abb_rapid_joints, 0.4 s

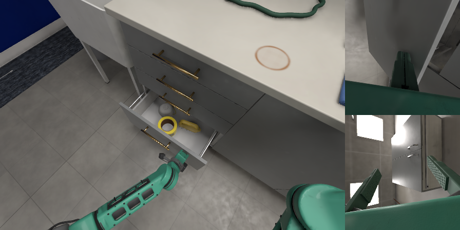R joints -3 -25 43 111 -107 -54 28, 414 -363 890, 34 -60 73, 73 -32 -61, 104. L joints -31 -19 10 90 146 52 103, 430 40 203, 64 -11 -76, 73 -21 65, 0. Torso joints 3. Base. Head 26 64. Camera 254 27 1018, 39 19 -90, 43 -90 0
T_ROB_R: MoveAbsJ [-2.9,-24.8,42.7,110.8,-107.3,-53.8,28.4], vmax, fine, tool0;
T_ROB_R: g_MoveTo 104.0;
T_ROB_L: MoveAbsJ [-31.5,-19.2,10.5,90.2,146.3,52.1,102.8], vmax, fine, tool0;
T_ROB_L: g_MoveTo 0.0;
Set_torso [2.5];
Set_base [0.0,0.0,0.0];
Set_head [25.8,64.1];

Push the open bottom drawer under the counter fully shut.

T_ROB_R: MoveAbsJ [-2.8,-24.4,42.7,110.5,-107.4,-53.7,28.5], vmax, fine, tool0;
T_ROB_L: MoveAbsJ [-27.3,-4.1,7.7,75.3,147.5,40.6,105.5], vmax, fine, tool0;
Set_head [25.7,64.1];
